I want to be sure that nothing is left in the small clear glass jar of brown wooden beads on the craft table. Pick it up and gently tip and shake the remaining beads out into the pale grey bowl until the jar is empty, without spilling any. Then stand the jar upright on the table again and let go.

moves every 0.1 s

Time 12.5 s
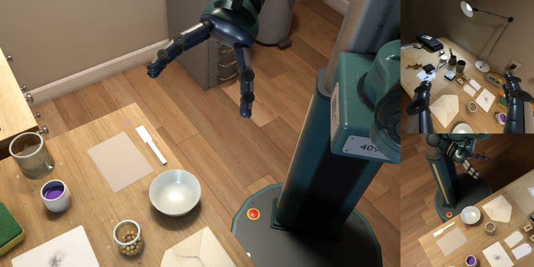C551 R500581335461539417409471529106t500437622i510562623m490562623e560534347

Rt500501500i500499500m500499500
R499503500500501500500t500509500i500491500m500491500
R498507500500502499500t500509502i500497501m500497501
R495514499501505497500t500516504i500488503m500488503
R492522499501508496500t500502499i500497499m500497499
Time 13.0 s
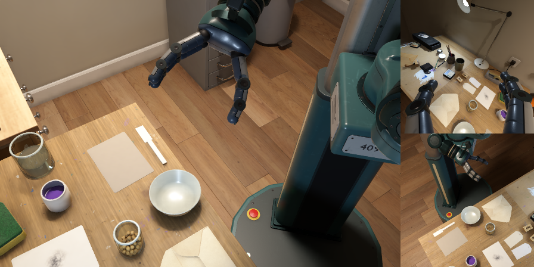C551 R498586335457540419410473534091t500449625i510554625m490554625e559534348

R489531498502512495500i500498499m500498499
R487538499502515494500t500496497i500501498m500501498
R486542498502515493500t500500499i500499499m500499499
R485544499502516492500t500509502i500493501m500493501
R484543499501517493500t500524501i500481501m500481501
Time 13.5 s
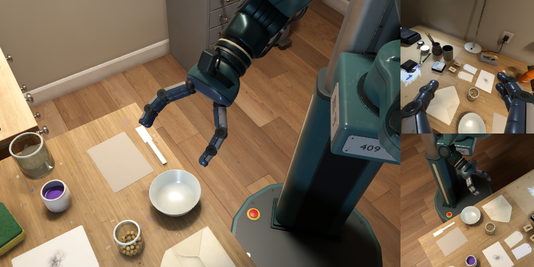C551 R490608334443548434420482557085t500451623i510550624m490550624e555537349

R485543498501517493500t500505500i500497500m500497500
R485543498501516493500t500511499i500492500m500492500
R485542498500516493500t500487498i500510498m500510498
R485542498500517493500i500508499m500508499
R485542497500517493500t500488499
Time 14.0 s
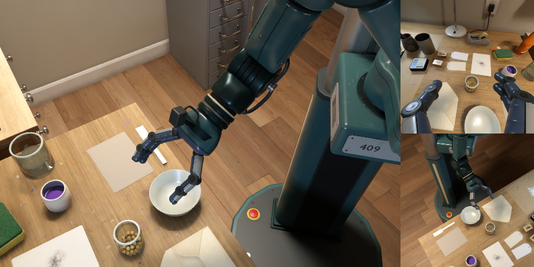C551 R482631333433557453438492578083t500451623i510549624m490549624e544546350

R484541497500517493500
R484539496499516494500
R486535496499515495500
R489528497500513496500
R492520497500509497500
